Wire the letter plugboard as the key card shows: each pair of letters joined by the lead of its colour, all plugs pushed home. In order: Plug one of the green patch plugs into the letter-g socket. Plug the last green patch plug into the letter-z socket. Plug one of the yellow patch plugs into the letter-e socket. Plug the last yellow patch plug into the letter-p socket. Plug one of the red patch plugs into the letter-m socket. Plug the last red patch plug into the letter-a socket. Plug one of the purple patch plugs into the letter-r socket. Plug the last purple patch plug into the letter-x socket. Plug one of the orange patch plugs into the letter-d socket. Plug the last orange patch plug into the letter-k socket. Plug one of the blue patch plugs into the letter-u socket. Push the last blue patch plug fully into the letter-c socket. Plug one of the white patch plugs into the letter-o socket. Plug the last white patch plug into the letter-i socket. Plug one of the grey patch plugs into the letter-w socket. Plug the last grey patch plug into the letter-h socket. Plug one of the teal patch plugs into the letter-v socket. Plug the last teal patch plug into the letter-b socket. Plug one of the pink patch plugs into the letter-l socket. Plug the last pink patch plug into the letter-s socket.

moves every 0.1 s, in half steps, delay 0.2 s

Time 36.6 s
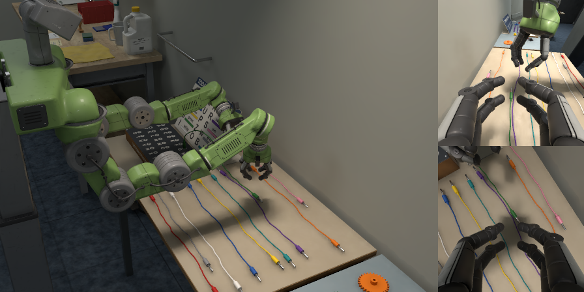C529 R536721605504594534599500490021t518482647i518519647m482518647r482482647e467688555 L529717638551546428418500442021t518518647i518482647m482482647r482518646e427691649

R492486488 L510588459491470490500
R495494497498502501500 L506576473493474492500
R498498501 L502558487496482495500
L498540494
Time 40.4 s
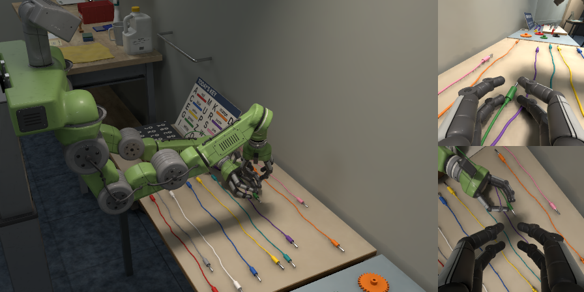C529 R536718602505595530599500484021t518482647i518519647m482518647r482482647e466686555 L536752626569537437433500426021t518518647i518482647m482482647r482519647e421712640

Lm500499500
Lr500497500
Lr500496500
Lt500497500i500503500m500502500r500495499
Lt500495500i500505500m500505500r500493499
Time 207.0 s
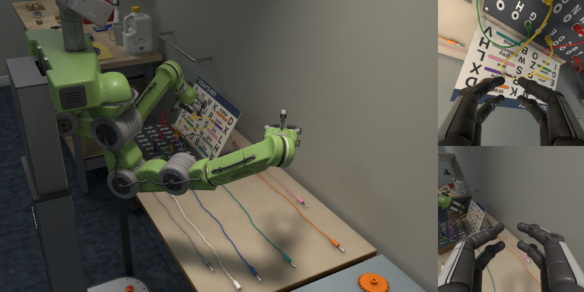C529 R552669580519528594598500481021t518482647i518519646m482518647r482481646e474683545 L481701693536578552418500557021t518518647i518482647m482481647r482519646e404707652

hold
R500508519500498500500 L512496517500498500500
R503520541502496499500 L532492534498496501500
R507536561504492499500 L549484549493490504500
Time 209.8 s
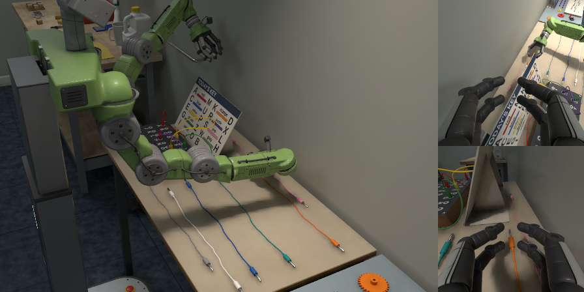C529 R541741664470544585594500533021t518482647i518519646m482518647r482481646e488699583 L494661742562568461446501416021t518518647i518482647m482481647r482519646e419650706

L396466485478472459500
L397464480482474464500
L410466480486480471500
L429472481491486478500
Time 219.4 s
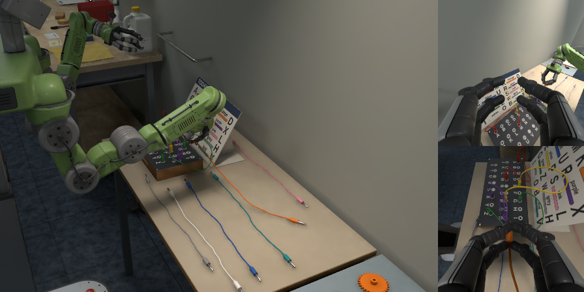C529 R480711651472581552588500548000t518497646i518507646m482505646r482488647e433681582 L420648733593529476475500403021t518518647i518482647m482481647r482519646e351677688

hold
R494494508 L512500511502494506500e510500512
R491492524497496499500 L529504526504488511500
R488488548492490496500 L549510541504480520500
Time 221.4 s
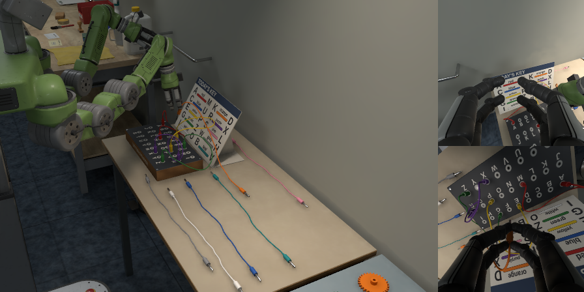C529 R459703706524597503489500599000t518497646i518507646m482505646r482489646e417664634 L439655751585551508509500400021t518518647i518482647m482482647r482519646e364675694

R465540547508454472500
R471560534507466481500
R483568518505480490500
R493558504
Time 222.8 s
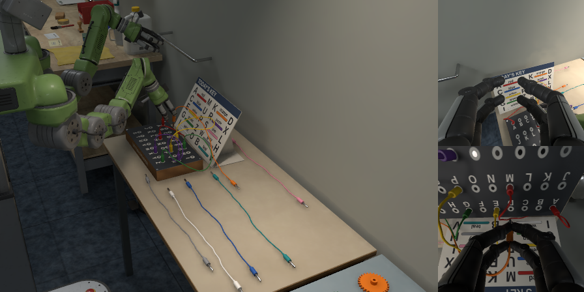C529 R452720718539590520455500589000t518495645i518508646m482505646r482489647e408684633 L439655751585551508509500400021t518518647i518482647m482482647r482519646e364675694

hold
hold
hold
hold
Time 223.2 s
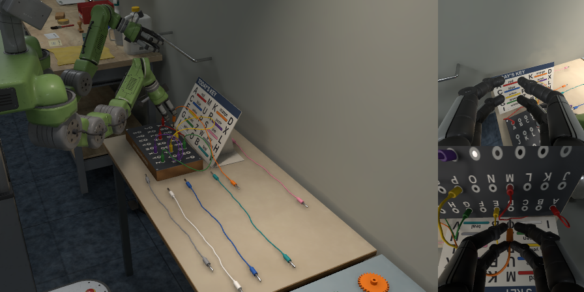C529 R452720718539590520455500589012t518486646i518514647m482505647r482489647e408684633 L439655751585551508509500400021t518518647i518482647m482482647r482519646e364675694

hold
R494514495502498493500
R490530495505498488500
R487538493504500486500
R488532495505500488500
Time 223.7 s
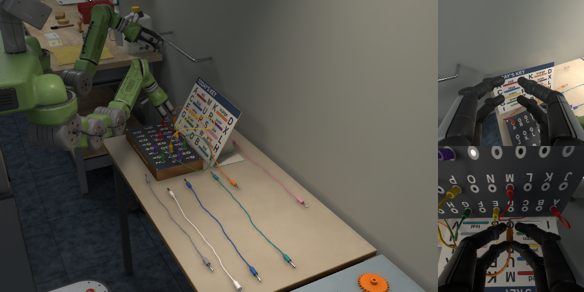C529 R451724717542588522454500589013t518486646i518515647m482506647r482489647e406689631 L439655751585551507509500400021t518518647i518482647m482482647r482519646e364675694

R491528497
R497524497501500497500
R499518498
R499516496
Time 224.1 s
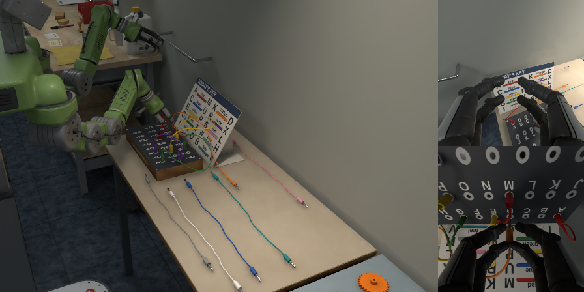C529 R449730717547585523454501589013t518486646i518515647m482506647r482489647e403694629 L439655751585551508509500400021t518518647i518482647m482482647r482519646e364675694

R499512496
R499512496
hold
R499502496
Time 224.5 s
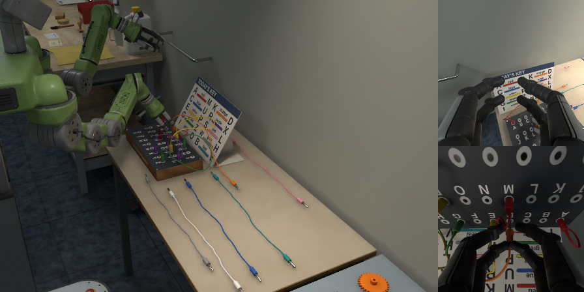C529 R449733717547585523454501589013t518486646i518515647m482506647r482489647e403695629 L439655751585551508509500400021t518518647i518482647m482482647r482519646e364675694

hold
hold
R499510498499500503500
R501522497497500505500
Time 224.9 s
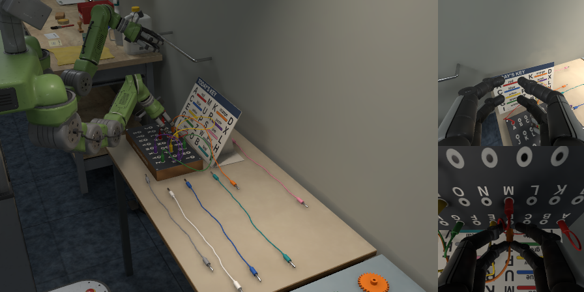C529 R449734717547585523454501589013t518486646i518515647m482506647r482489647e403696629 L439655751585551508509500400021t518518647i518482647m482482647r482519646e364675694

R501528496
R501530497
R501534497
R503536497
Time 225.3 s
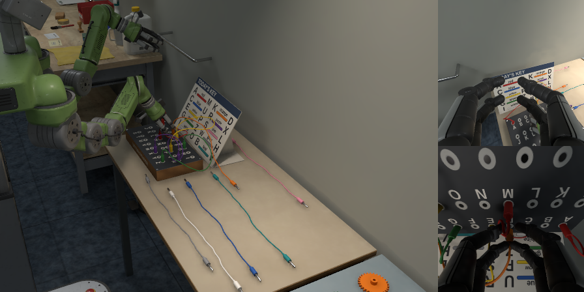C529 R450737718546586523454501589013t518486646i518515647m482505646r482488646e404695629 L439655751586551508509500400021t518518647i518482647m482482647r482519646e364675694

R503532497
hold
Rm500492497r500509497
hold
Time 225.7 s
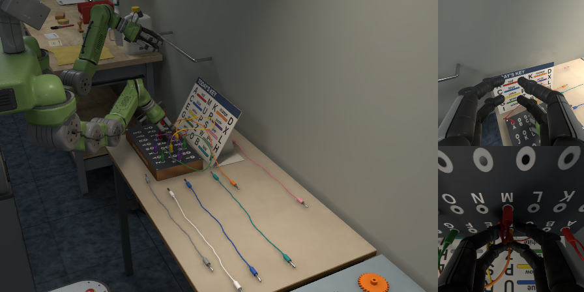C529 R450739718547586523454501589013t518486646i518515647m482505646r482488646e404695629 L439655751586551508509500400021t518518647i518482647m482482647r482519646e364675695

R500506494
R498496492
R498494494
hold
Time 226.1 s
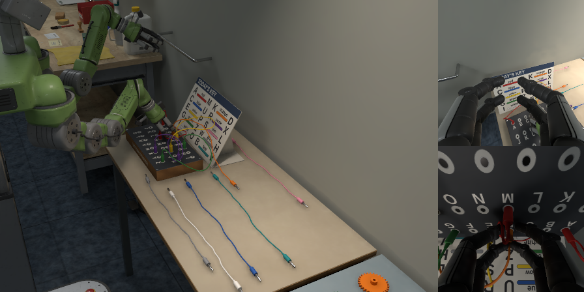C529 R450739718546586522454501589013t518486646i518515647m482505647r482488646e404696629 L440655751585551507509500400021t518518647i518482647m482482647r482519646e364675695

hold
hold
Rm500491496
hold
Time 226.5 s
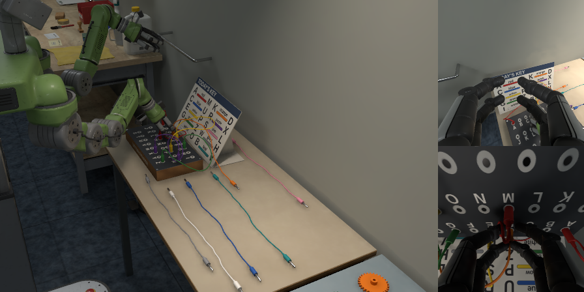C529 R449739717545586522454501589013t518486646i518515647m482506647r482489646e404696629 L439655751586551508509500400021t518518647i518482647m482482647r482519646e364675694

R499496496
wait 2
R499494496500500500500t500496500i500504500m500514499r500492500
R498488494t500495500m500517499r500490500
R498476492501498502500t500495500m500517499r500490500
R499464490499498503500m500506500r500497500
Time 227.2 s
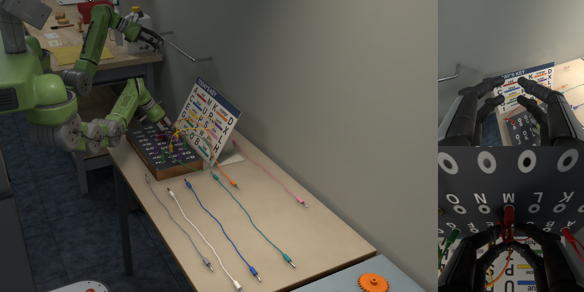C529 R449738717545586522454501589017t518483646i518516647m482511646r482486646e404696629 L439655751585551508509500400021t518518647i518482647m482482647r482519646e364675694

R510444486496498508500m500499501
R525428479492496515500t500501500
R543422472490492520500
R557422463488488523500
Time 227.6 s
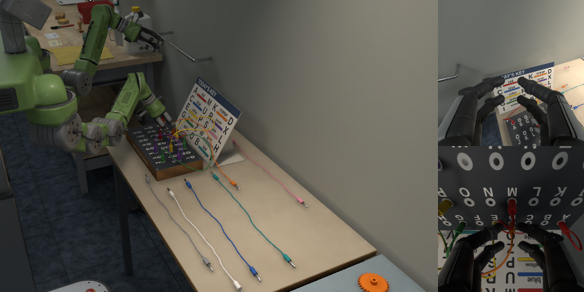C529 R451729715541589521452501588022t518480646i518518647m482520646r482480646e407691629 L439655751586551507509500400021t518518647i518482647m482482647r482519646e364675694

R568430455488486521500t500501500m500499500
R574440449487484519500
R574452441490482514500
R572462435494480508500
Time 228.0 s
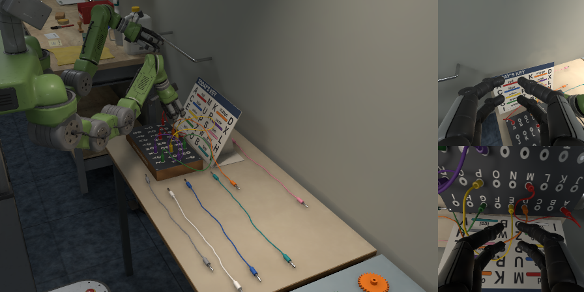C529 R463714708526595516444501583021t518481646i518518647m482519647r482481646e420679629 L439655751585551507509500400021t518518647i518482647m482482647r482519646e364675694

R567472426501478502500
R562480417505476496500
R553496408511476488500
R542504403520474483500
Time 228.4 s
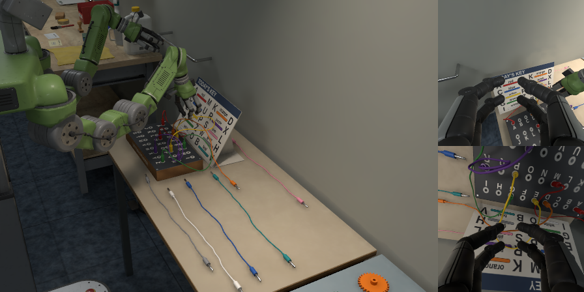C529 R478707694519597518432500573021t518482646i518518647m482519647r482481646e430681621 L439655751585551507509500400021t518518647i518482647m482482647r482519646e364675694

R527516399525476479500
R516520398527478479500
R504520406524484482500
R497516423517488488500
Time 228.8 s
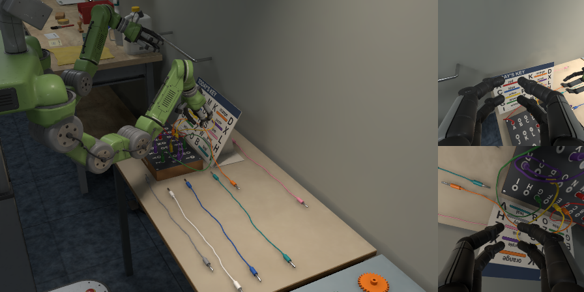C529 R486708674527589537420500559021t518482646i518518647m482518647r482481646e429704602 L439655751585551507509500400021t518518647i518482647m482482647r482519646e364675695

R495512445510494493500
R495508464
R496504482
R499502492500500500500
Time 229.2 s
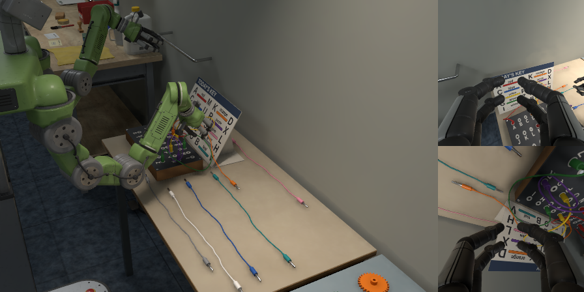C529 R486711659531581549415500553021t518482646i518518647m482518647r482481646e426714591 L439655751585551507509500400021t518518647i518482647m482482647r482519646e364675695

hold
hold
B500499500
B500491500
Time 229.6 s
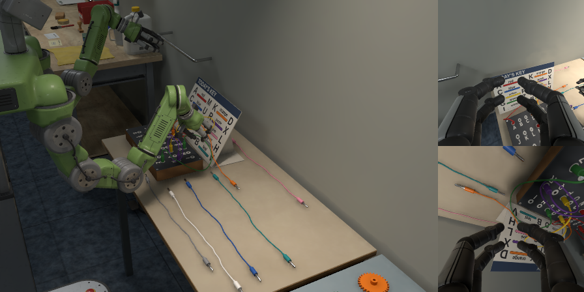C529 R486712658531581549415500553021t518482646i518518647m482518647r482481646e425714590 L439655751585551507509500400021t518518647i518482647m482482647r482519646e364675695

B500477500
B499461500
B499451500
B499447500
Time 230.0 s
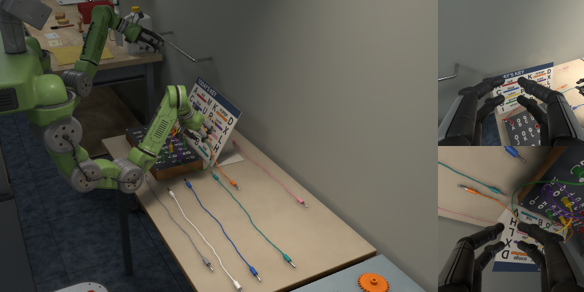C529 R488712654531582548415501553021t518482646i518518647m482518647r482481646e430714582 L441656747586551507509499400021t518518647i518482647m482482647r482519646e368675686

B499450500
B499458500
B500473500
hold
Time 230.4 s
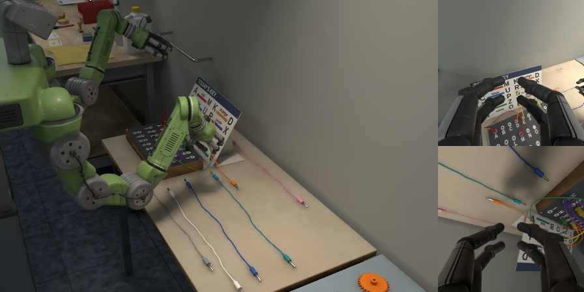C529 R499712631531581549415500553021t518482646i518518647m482518647r482481646e439714563 L453654724585552508509501400021t518518647i518482647m482482647r482519646e377675667

hold
hold
R497498499500500500500
L503494489502500499500
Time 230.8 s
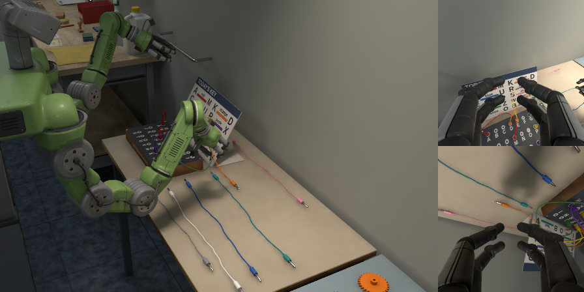C529 R500712629531582549415500553021t518482646i518518647m482518647r482481646e440714561 L454655722585551508509500400021t518518647i518482647m482482647r482519646e378675665

R503498489
hold
hold
hold
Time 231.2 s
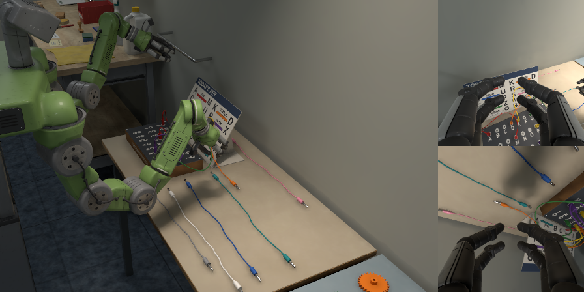C529 R501712628531581549415500553021t518482646i518518647m482518647r482481646e440714561 L454654721586551508509500400021t518518647i518482647m482482647r482519646e378676665

hold
R507508496498510501500 L507510483501504502500
R515516495495520504500 L518524465501510504500
R516518497492532507500 L530536450499518511500
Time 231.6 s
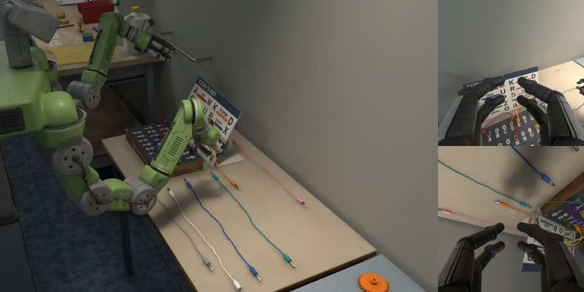C529 R501712629531582549416500554021t518482646i518518647m482518647r482481646e440714561 L454655722586551508509500400021t518518647i518482647m482482647r482519646e378676665

R513516500490540509500 L538544440500522519500
R512512505489548512500 L545546431502526525500
R510510505488552514500 L552546425503528530500
R509508503490552516500 L555546424503528530500
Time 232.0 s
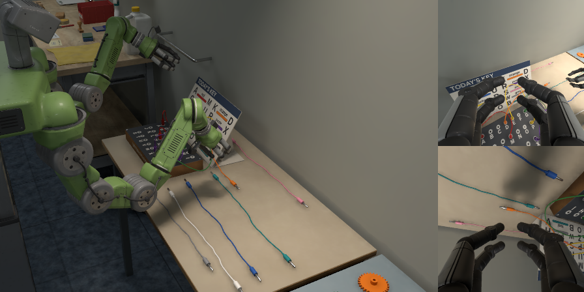C529 R504716628537586534432500573021t518482646i518518647m482518647r482481646e440711566 L461664711580560496495501400021t518518647i518482647m482482647r482519646e383676661

R509506503490552516500 L557546421505528528500
R509504503493552517500 L557548421505526523500
R508504506495552518500e510470518 L557550423506524519500e548506480
R508504506496552520500e529448531 L556552426504524513500
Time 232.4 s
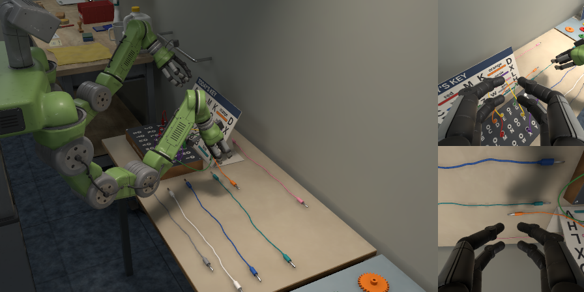C529 R507718629535593513466500594021t518482646i518518647m482518647r482481646e443701574 L473675694564575483474500403021t518518647i518482647m482482647r482519646e393673656

R510502505497552524500 L555556428502522508500
R512500505501552523500 L553558431501522502500
R511504503503552522500 L554564432499520498500
R511498503507550521500 L553564437496518495500
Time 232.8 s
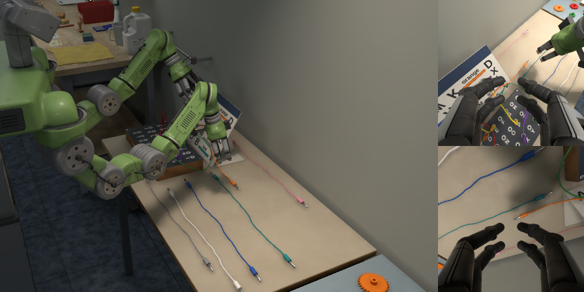C529 R509720631522598499504500600021t518482646i518518647m482518647r482481646e449689579 L485688679553581476458500409021t518518647i518482647m482482647r482519646e401678651

R511498501509548522500 L551568437494518489500
R511498501512550524500 L550572440491516486500
R510496499514550523500 L548576445488514483500
R510496497515548522500 L545580450487514479500
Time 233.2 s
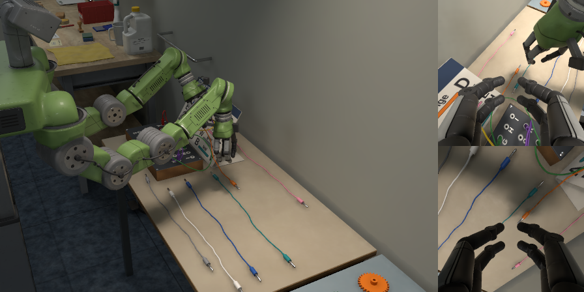C529 R511720632504600498541500591021t518482646i518518647m482518647r482481646e456676580 L497703665553578466446500416021t518518647i518482647m482482647r482519646e405687647

R509494495519546521500 L544584453485514478500
R509492495521546521500 L539588458482514476500
R506490494524546522500 L535588466482512476500
R503484491529544520500e510500480 L528584474485510480500e510544505
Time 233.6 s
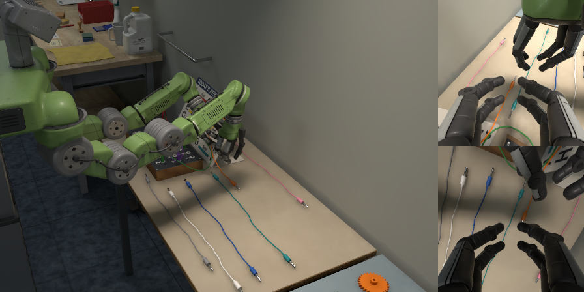C529 R513719632489599512571500571021t518482646i518518647m482518647r482481646e462671576 L507720654558566452436499423021t518518647i518482647m482482647r482519646e407698645

R500476487531540519500e501532451 L518572484489508485500e506524505
R491466486533530517500 L508552491493506490500
R487456485530520514500 L503532495496504495500
R484456490520512510500 L499516498
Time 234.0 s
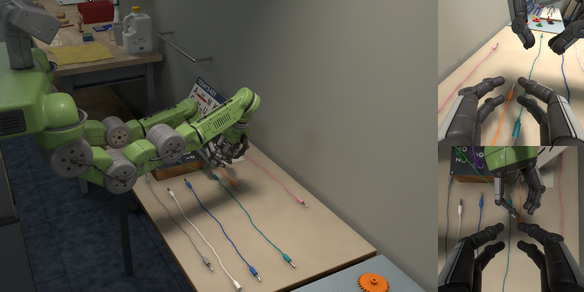C529 R514716631482591536589500545021t518482646i518518647m482518647r482481646e461677566 L513737649561553441430500428021t518518647i518482647m482482647r482519646e408704646

R487466493510504505500
R492480496 L498498501500500500500
hold
hold
